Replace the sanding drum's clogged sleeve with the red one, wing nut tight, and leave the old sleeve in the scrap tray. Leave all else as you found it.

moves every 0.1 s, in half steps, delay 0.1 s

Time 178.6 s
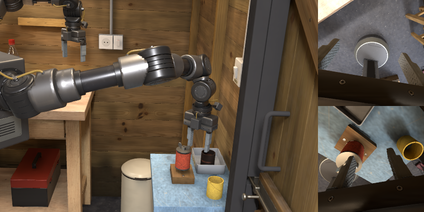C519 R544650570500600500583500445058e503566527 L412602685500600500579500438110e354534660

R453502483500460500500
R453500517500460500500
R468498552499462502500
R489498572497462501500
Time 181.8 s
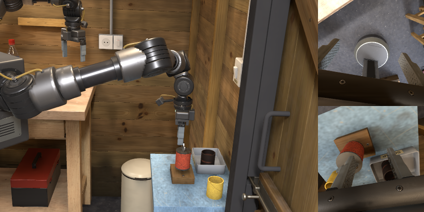C519 R530651589500600500500500600057e501563536 L412602684500600500579500438110e355534660

R537500469500462500500
R511502453500462500500
R477498445500462500500e512498430
R451498448500462500500
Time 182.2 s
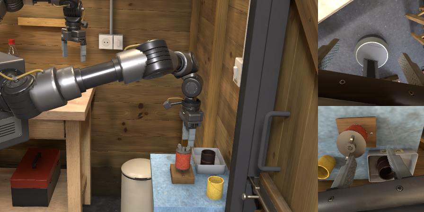C519 R535651583500600500473500596057e501564536 L412602685500600500579500438110e355534660

R433498467500462500500
R434500489500466500500
R474502495500478500500
R522506493
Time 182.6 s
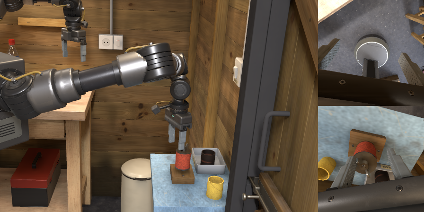C519 R524651577500600500450500586057e503563523 L412601684500600500579500438110e355534660

R546512489
R542514490
R524508492
hold
